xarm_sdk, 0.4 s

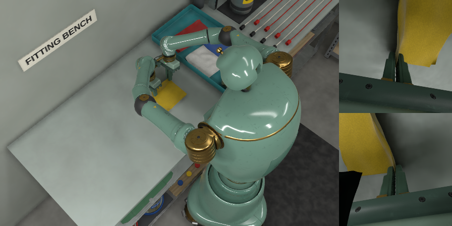R 584 -91 788, -20 19 -96, 98 -2 -21, 4. L 572 32 788, -22 -3 -98, -98 1 22, 4. Base. Camera -161 704 2330, 34 -36 -87, -72 -69 1
right.set_servo_cartesian([583.8, -91.2, 787.5, -167.8, -10.8, 86.7])
right.set_gripper_position(31)
left.set_servo_cartesian([571.8, 31.6, 787.9, 167.5, -1.8, -90.4])
left.set_gripper_position(32)
base.move(0.0, 0.0, 0.0)

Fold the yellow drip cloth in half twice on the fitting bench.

right.set_servo_cartesian([585.8, -92.6, 788.0, -168.0, -10.7, 86.7])
right.set_gripper_position(51)
left.set_servo_cartesian([572.5, 32.5, 786.5, 167.7, -1.8, -90.2])
left.set_gripper_position(47)
base.move(0.0, 0.1, 0.0)
